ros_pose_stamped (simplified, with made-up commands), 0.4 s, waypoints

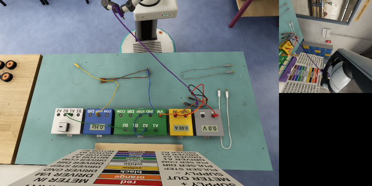R 637 -146 468, 87 -25 -42, 37 90 24, 0, tips 25 54 154, 26 78 157, 10 64 89, -15 61 80, -31 60 72. Base. Camera 983 -98 774, -32 -2 -95, 7 100 -5
pose: {position: {x: 0.6372, y: -0.1459, z: 0.4681}, orientation: {x: 0.226, y: 0.812, z: -0.003, w: 0.538}}
gripper: {position: 0.0000}
thumb: {thumb_x: 0.0248, thumb_y: 0.0543, thumb_z: 0.1545}
index: {index_x: 0.0264, index_y: 0.0781, index_z: 0.1569}
middle: {middle_x: 0.0096, middle_y: 0.0640, middle_z: 0.0887}
ring: {ring_x: -0.0147, ring_y: 0.0609, ring_z: 0.0797}
little: {little_x: -0.0315, little_y: 0.0596, little_z: 0.0723}
base: {forward: 0.0000, left: 0.0000, turn_left: 0.000}

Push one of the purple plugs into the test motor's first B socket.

pose: {position: {x: 0.6102, y: -0.2044, z: 0.4347}, orientation: {x: 0.259, y: 0.814, z: -0.026, w: 0.519}}
thumb: {thumb_x: 0.0259, thumb_y: 0.0652, thumb_z: 0.1485}
index: {index_x: 0.0281, index_y: 0.0682, index_z: 0.1518}
middle: {middle_x: 0.0096, middle_y: 0.0640, middle_z: 0.0886}
ring: {ring_x: -0.0141, ring_y: 0.0606, ring_z: 0.0796}
little: {little_x: -0.0310, little_y: 0.0594, little_z: 0.0729}
base: {forward: -0.0001, left: 0.0002, turn_left: 0.000}
